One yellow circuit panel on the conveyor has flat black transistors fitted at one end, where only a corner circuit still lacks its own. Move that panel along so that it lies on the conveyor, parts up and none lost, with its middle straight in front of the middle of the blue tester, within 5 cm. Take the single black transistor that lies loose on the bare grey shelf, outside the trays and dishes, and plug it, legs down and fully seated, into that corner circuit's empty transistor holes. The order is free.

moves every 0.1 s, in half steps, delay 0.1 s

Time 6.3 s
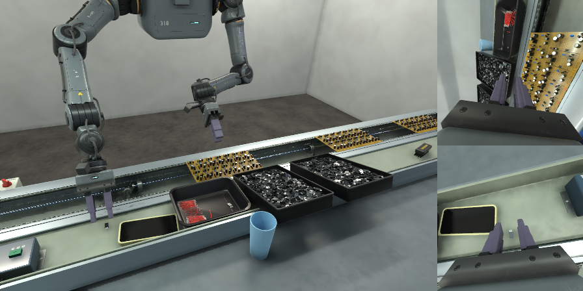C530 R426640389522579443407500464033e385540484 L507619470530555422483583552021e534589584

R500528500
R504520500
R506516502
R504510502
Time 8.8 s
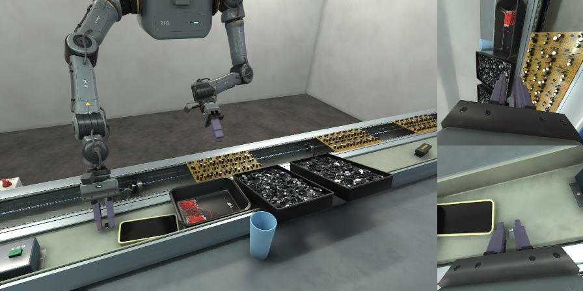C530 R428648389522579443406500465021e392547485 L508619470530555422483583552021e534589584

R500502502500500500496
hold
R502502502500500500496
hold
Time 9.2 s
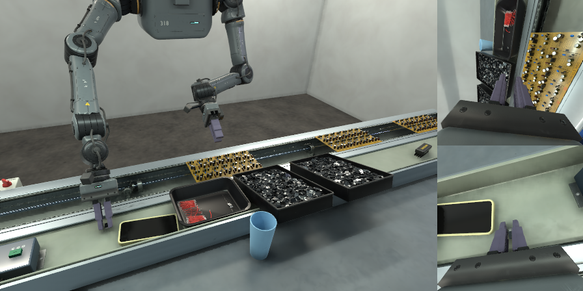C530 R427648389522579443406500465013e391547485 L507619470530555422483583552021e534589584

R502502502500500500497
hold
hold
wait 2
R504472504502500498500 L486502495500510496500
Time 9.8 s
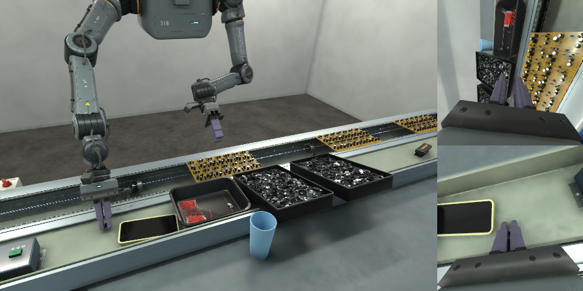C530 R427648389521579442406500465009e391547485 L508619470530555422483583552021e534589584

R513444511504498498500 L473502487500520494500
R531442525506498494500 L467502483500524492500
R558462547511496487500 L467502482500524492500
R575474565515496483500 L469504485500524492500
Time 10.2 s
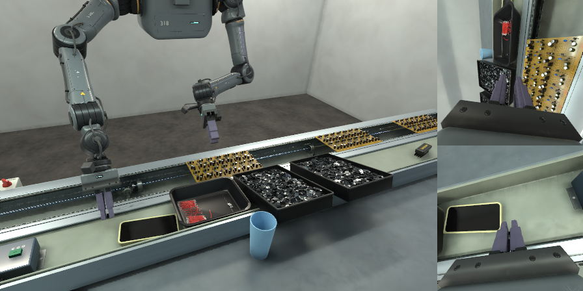C530 R431639392524580445407503464009e383540484 L503619468523554419493584554021e536589585

R579478570515496481500 L469502487500524492500e516494495
R579476568515494481500 L467502485500524492500e518492491
R579476568517494481500 L467502485500524490500
R579478568517494481500 L469502485500524490500
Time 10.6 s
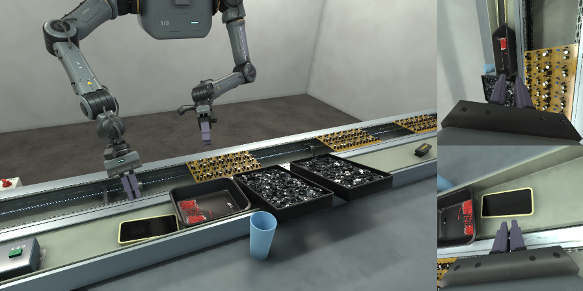C530 R446635405535581453409517462009e378537484 L496620465513552416507584553021e538588583

R579480570517494481500 L467502485500524492500
R579478572515496481500 L467504485500524492500
R579476570515496481500e506500498 L467502485500524492500
R579478570517494481500 L467502485500524492500
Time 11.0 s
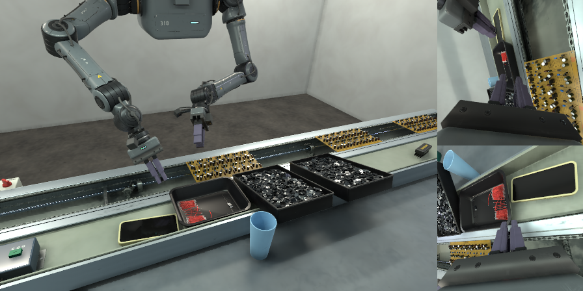C530 R466629422550580466415537462009e378537484 L488621461499552414524583550021e540587581

R581476570517494481500 L469502485500524492500
R577478571517494483500 L469502487502524492500
R573478567515494483500 L471504487502524492500
R546484540 L491504478500514496500e507490480
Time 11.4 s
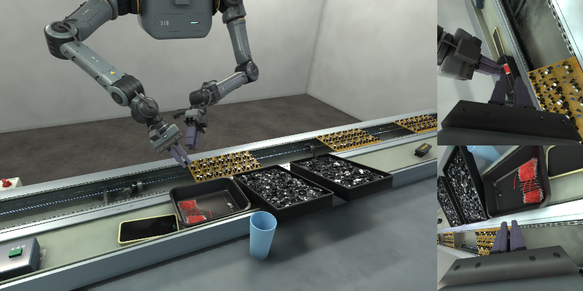C530 R483624438561576478423553465009e381538484 L481621458487552416538581544021e540586578

R513494511502500496500 L509504474e505490480
R500500500 L513504475
L509504484
hold
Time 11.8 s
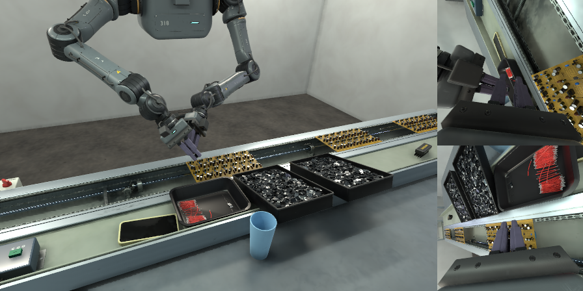C530 R489622443565573482426558466009e382540484 L481622454483552416542580542021e541584574

L504500498
hold
hold
L504500498500502500488
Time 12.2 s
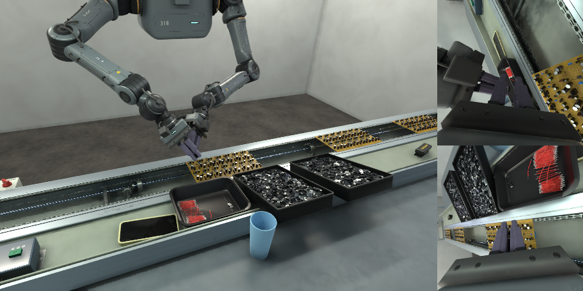C530 R489622443566573482426558466009e382540484 L482622452483552416542580542021e541584573

L508502494
L510502492
L506502492
L504502492
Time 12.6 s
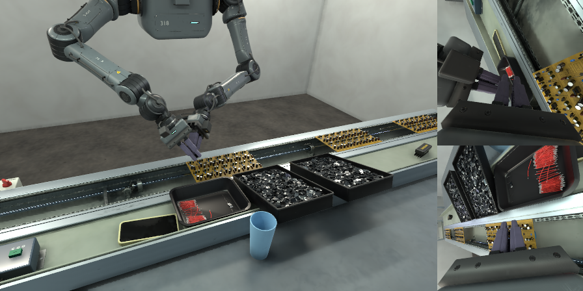C530 R489622443566573482426558466009e382540484 L484623451482552417543580541007e541583573

L506502492
L506500494
L504500496
hold
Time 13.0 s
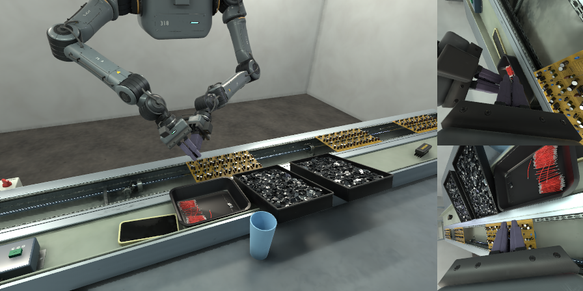C530 R489622443566573482426558466009e382540484 L485623449482552417543580541007e541583572

hold
hold
L500500500500500500497
hold
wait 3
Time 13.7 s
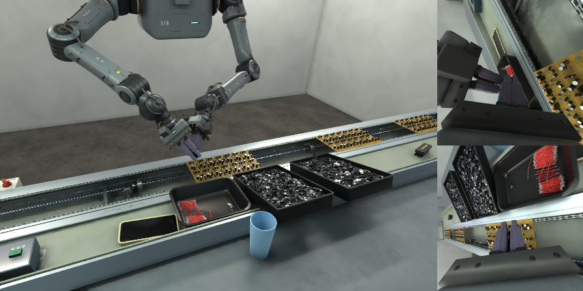C530 R489622443566573481426558466009e382540484 L485623449482552417543580542003e541583572

hold
L498500500500500500497
hold
hold
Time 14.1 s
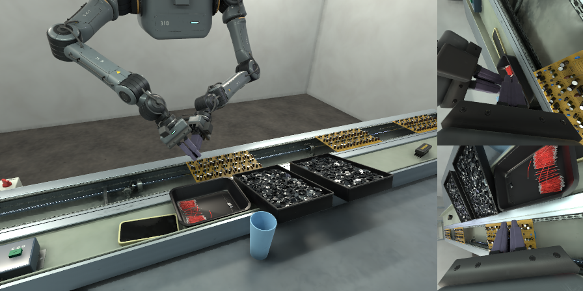C530 R489622443566573481426558466009e381540484 L485623449483553417543580542002e541583572

L500498500500500500504
hold
hold
hold
hold
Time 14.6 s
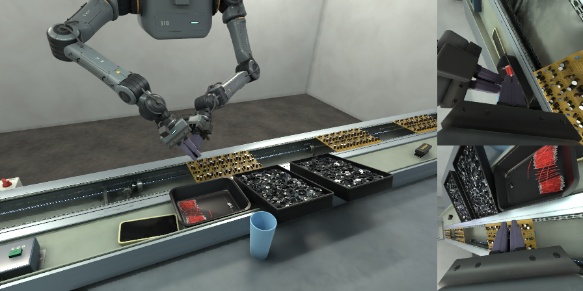C530 R489622443566573481426558466009e381540484 L485623449483553417542580542002e541583572

hold
R500502500500500500517
hold
hold
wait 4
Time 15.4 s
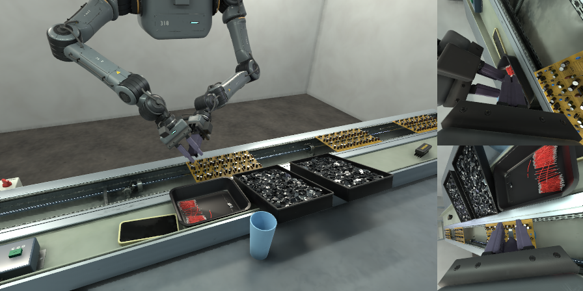C530 R489622443566573482426558466026e381540484 L485623449482553417542580542002e541583572

L500502500
hold
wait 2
R488490499 L491500518502500502500
R472484499496498500500 L484500535506498506500
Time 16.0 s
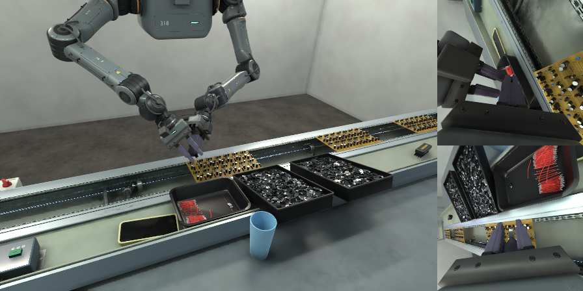C530 R489622443566573482426558466026e381540484 L485623449483553417542580542002e541583572

R448492506490494502500 L487504531513494511500
R433506515486492505500 L497508516521492519500e492506506
R427512517482490503500 L500508510525492523500
R425514521480490503500 L504508508527490525500
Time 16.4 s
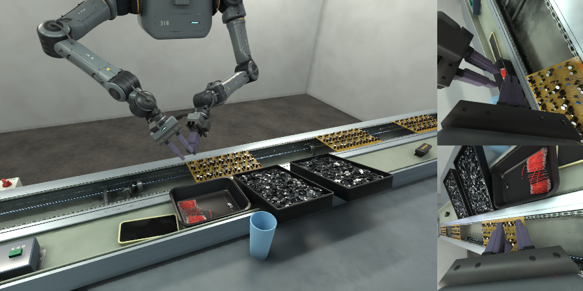C530 R481620444565573480426555461026e372537486 L482624455481557420536580549002e540585575

R427516527480490505500 L502510510527490525500
R429518533478488505500 L500508510527490525500
R440516539476486503500e447490530 L502506508527490525500
R446518545476488503500e453492530 L502506508527490523500
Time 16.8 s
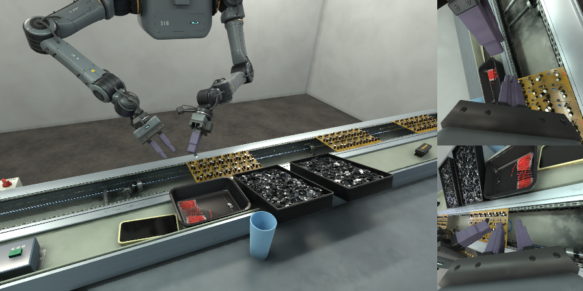C530 R465623449564572474428545447026e358536493 L483626457475568431517573566002e534587576

R458518548474488505500 L500508508527490523500
R471518555474486505500 L500506510527490525500
R483518561476486503500 L500506510527492525500e469492473
R493518564476488503500 L502506508527492525500e475486469
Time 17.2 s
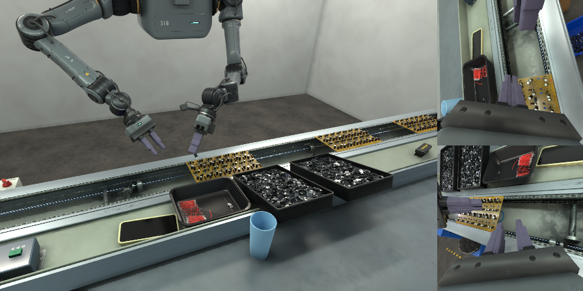C530 R454628461565568466433529431026e349535500 L483627459465576446497557582002e525587573

R505516568476488505500 L502504506527490523500e474484467
R517516571476488505500 L500504508527490523500
R525516573476488503500 L500504510527490525500
R529514573478490503500 L500502510527490525500
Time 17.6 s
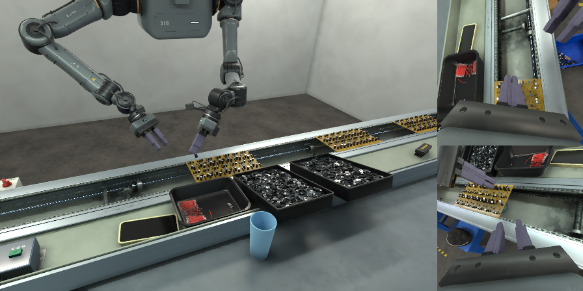C530 R454631476566564460440513421026e348540503 L483628461454579459482537591002e520584566

R535512570480490503500 L500504508527490523500
R541512570480490503500 L500502506527490523500
R545512566482492503500 L500502508527490525500
R547512564484492503500e548556506 L502502510527490525500
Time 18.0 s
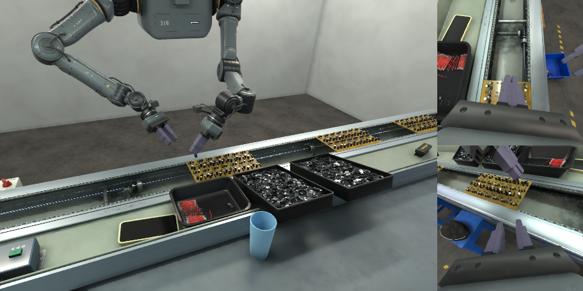C530 R462634492567559456446499416026e354551505 L483629463443577471470513594002e517579558

R551510564484492503500 L502502508527490525500
R547508558484492503500 L500504506525492521500
R528506537 L500522504515496513500
R509502512 L498540502
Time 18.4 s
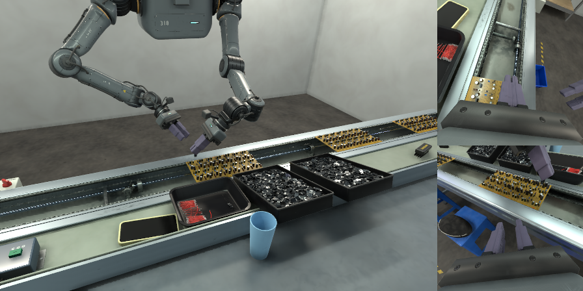C530 R473636505569555453451487414026e365564507 L484629464431570482463487592002e521572550

L498540500
L500528498
L504518500
L502512500
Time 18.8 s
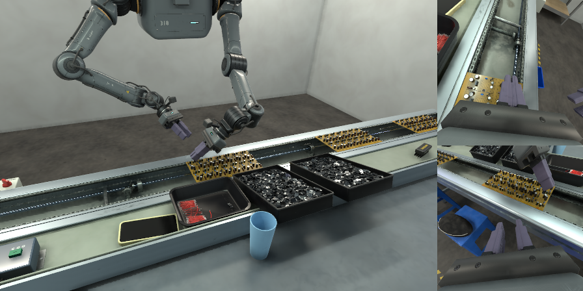C530 R474637507569555453452486414026e366565508 L483637465429568483463484592002e523571549

L500506500
hold
hold
hold
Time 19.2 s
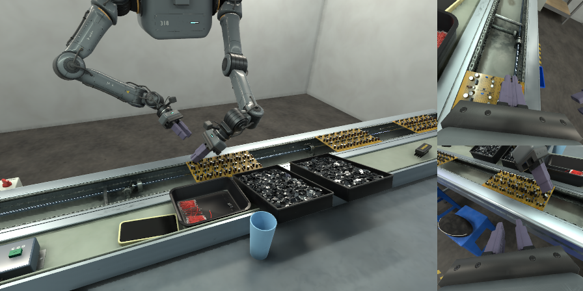C530 R474637507569555453452486414026e366565508 L484639465429569483463485592002e523571549

L500508500
L498514500
L498512500
L500508500
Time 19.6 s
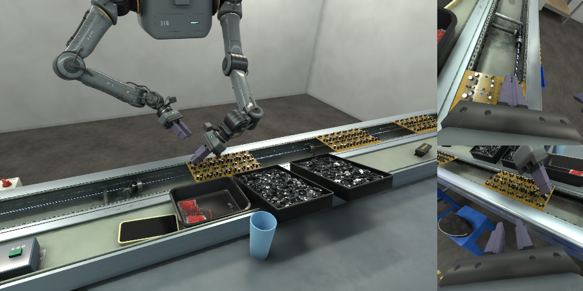C530 R474637507569555453452486414026e366565508 L483640465429569483463485592002e523570548

L500508500
L500506500
L500502498
L502504498
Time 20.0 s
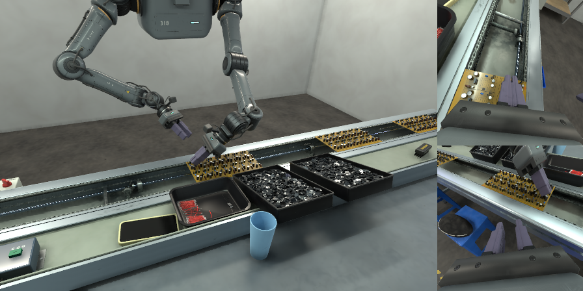C530 R474637507569555453452486414026e366565508 L483642465429569483463485592002e524570548

hold
hold
hold
L500502502
hold
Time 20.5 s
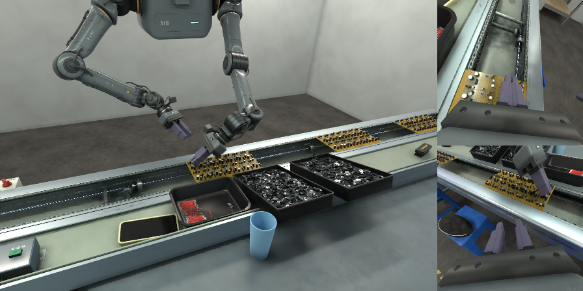C530 R474637507569555453452486414026e366565508 L483642464429568483463484592002e524569547

hold
L500500504
L502498504
L500498502
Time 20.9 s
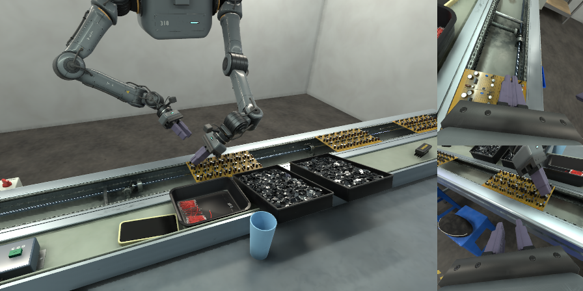C530 R474637507569555453452486414026e366565508 L484641465430569483463485592002e524570548

hold
L498502498
L500504500
L502504498
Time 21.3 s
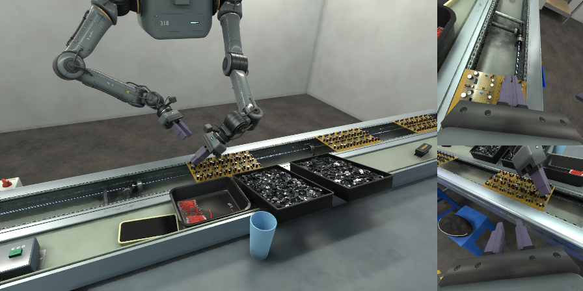C530 R474637507569555453452486414026e366565508 L483642465429569483463485592002e524570548

L502504498
L502504498
hold
L500502502
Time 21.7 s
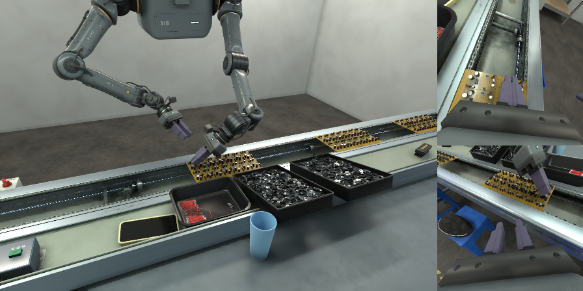C530 R474637507569555453452486414026e366565508 L484642464429568483463484592002e524569547

L500502504
hold
hold
hold
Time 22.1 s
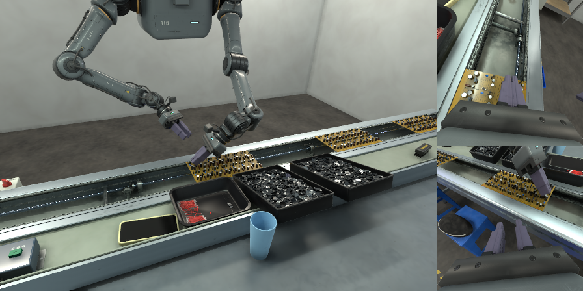C530 R474637507569555453452486414026e366565508 L484641465429569482463485592002e524570548

L500500502
L500498504
hold
hold
L498502498
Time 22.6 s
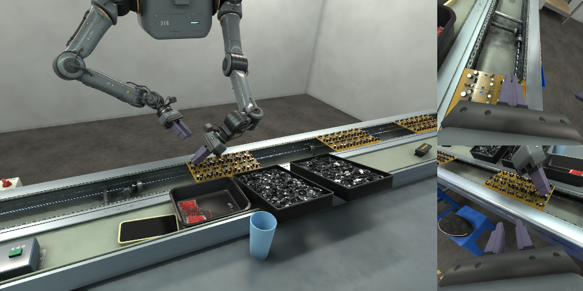C530 R474637507569555453452486414026e366565508 L484641465430569483463485591002e523571549

L500504498
L502502498
L502502496
hold
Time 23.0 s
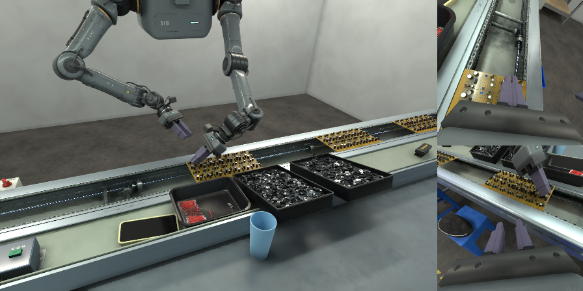C530 R474637507569555453452486414026e366565508 L484641465429569483463485592002e524570548

L502502500
L500502502
L500502504
hold
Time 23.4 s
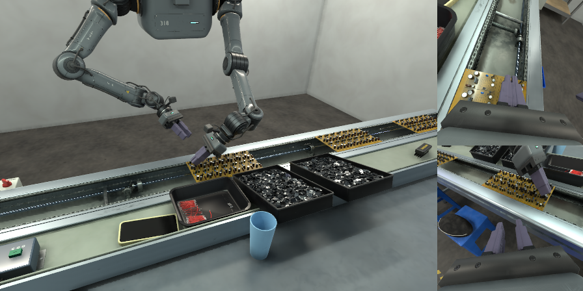C530 R474637507569555453452486414026e366565508 L484641465429569483463485592002e524570548

hold
hold
L500500502
L498496502
hold
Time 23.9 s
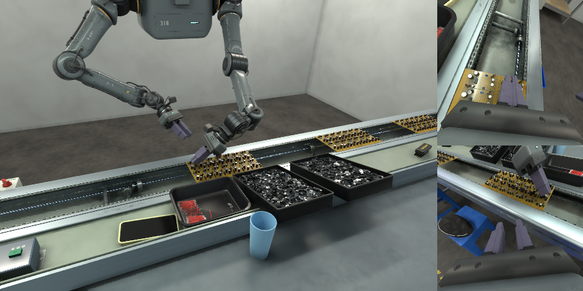C530 R474637507569555453452486414026e366565508 L484641465429569483463485592002e524570549

L498500500
R500500500 L500504498
L500504498
L502502498
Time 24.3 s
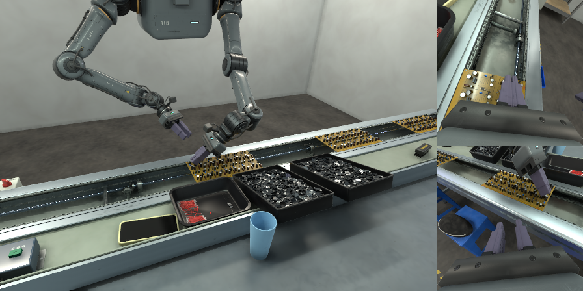C530 R474637507569555453452486414026e366565508 L483641465429569483463485592002e523570549

L502502498
L502502498
L502502500
L500502502
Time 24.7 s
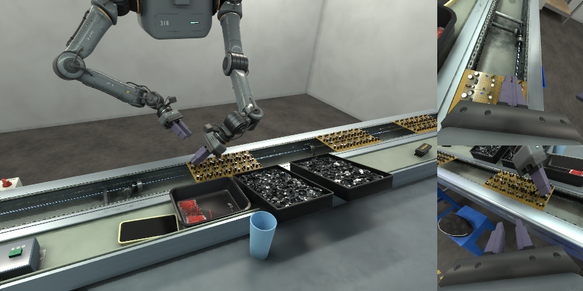C530 R474637507569555453452486414026e366565508 L484641465429569483463485592002e524570548

L498502504
hold
hold
hold
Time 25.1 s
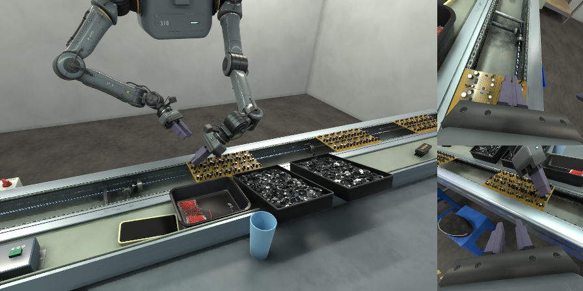C530 R474637507569555453452486414026e366565508 L484642465430569483463485592002e524570549

L500502500
L502504498
L502506498
L500508500
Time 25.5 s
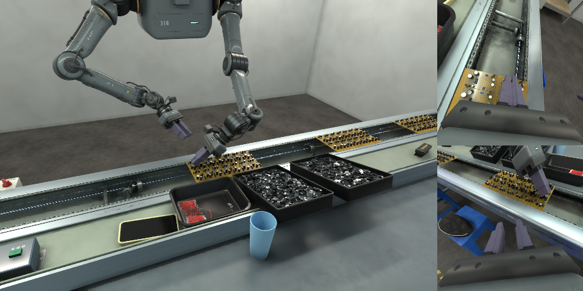C530 R474637507569555453452486414026e366565508 L484642465429569483463485592002e524570548

hold
L500504500
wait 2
L500504500500498498514
L500504500500498498506
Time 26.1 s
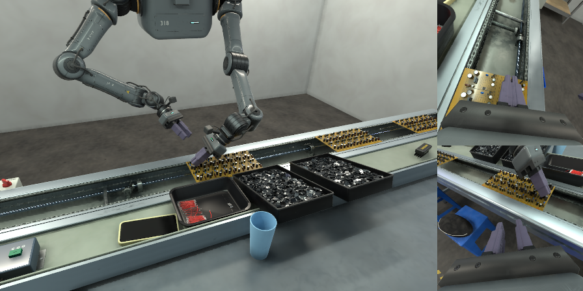C530 R474637507569555453452486414026e366565508 L484643465429568483463485592002e524569548

hold
L500504500502500500500
hold
L500502500500500500500
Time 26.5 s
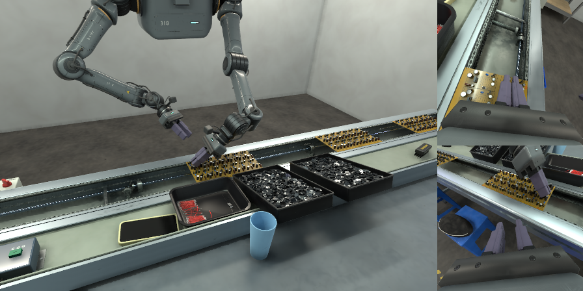C530 R474637507569555453452486414026e366565508 L484643465430569483462485591006e524570548

hold
hold
R534492498502502500496 L500482500
R566484497504504502500 L500460500498500498534
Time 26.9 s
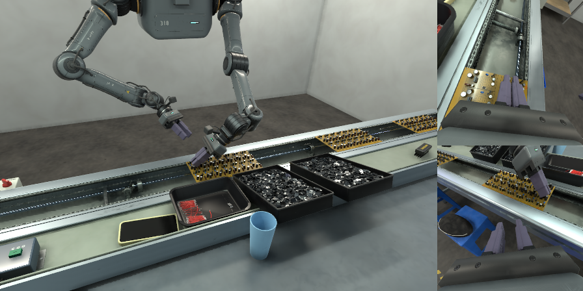C530 R474637507569555453452486414026e366565508 L484643465429569483462484591006e524569548

R584482494506506502500 L506448496490504492500
R582486490506506502496 L510446494481508487500
R578490488506506502500 L510446494477508483500
R575492486506506502496 L510448494475508481500
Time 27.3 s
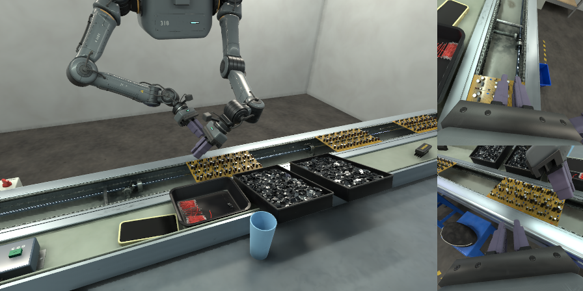C530 R490634505567557452449489415018e378570506 L485633464433571479464494593015e521574552

R577492484506506502500 L512448493473510481500
R577494480506506502496 L512448491473510481500e501516520
R577498476506504502500 L512450491473510479500e503514518
R577500474506504502497 L512452491473510479500
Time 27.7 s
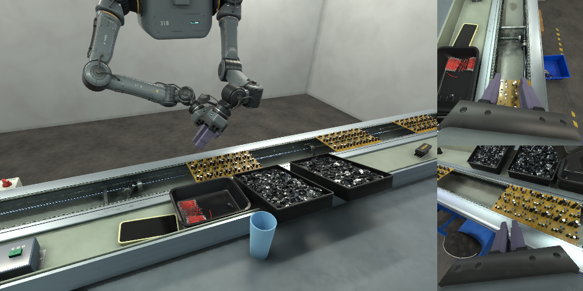C530 R509632501563561452444493417010e391573505 L488619462443575467473521594040e519578558

R575502475506506502500 L512450491473510481500
R573504475506504502497 L512452491473510481500
R573504473506504502500 L512452491473510481500
R573504469506504502500 L512454491473510481500
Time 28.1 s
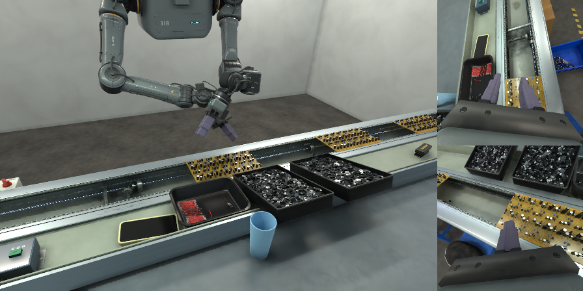C530 R524633495561563452442495419000e405576507 L490610461451575456483541590040e519581561

R573506469506504500500 L512456491473510481500
R573510467504504500500 L512454491473508481500
R571512467504504502500 L512454491473508481500
R570510465504504502500 L512456491473510481500
